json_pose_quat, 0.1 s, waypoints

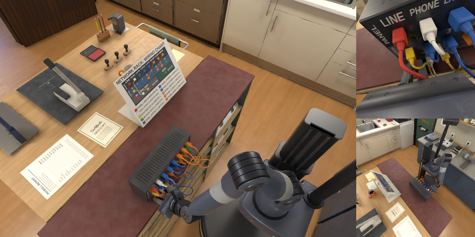R 346 -420 909, 2 -78 -63, -100 -2 0, 15. Base. Camera 574 -154 2005, -47 -33 -82, -58 82 0
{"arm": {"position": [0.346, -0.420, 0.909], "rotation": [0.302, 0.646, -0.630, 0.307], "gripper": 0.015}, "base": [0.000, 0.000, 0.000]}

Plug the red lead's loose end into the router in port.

{"arm": {"position": [0.344, -0.425, 0.908], "rotation": [0.303, 0.648, -0.629, 0.305], "gripper": 0.000}, "base": [0.000, 0.000, -0.001]}
